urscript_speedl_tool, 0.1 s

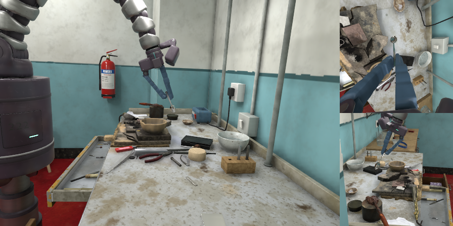R 2 126 944, 36 93 6, 93 -37 3, 8. Camera 304, 1 20 98, 100 -5 0

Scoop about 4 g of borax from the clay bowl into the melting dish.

speedl(in_tool([-0.181, -0.071, -0.073, 0.47, 0.04, 0.51]), a=5)
rq_move(255)
